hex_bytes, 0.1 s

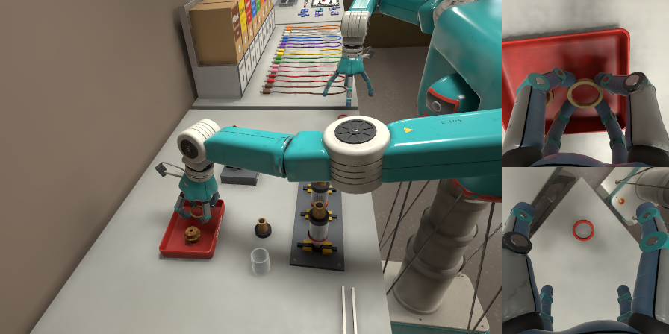R 273 468 927, 0 100 0, -20 0 -98, 126, tips 0 -73 123, 72 0 123, 0 72 123, -72 0 123. L -184 527 500, -25 97 4, -51 -16 84, 34, tips 0 23 123, 23 0 122, 0 -25 123, -24 0 123. Base. Camera 564, -6 63 78, 99 10 0

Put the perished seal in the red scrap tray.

8008008008008008000008008008008008008008008008008008008007F67F782C800800800D92800800800800800800800800800800800800800800800
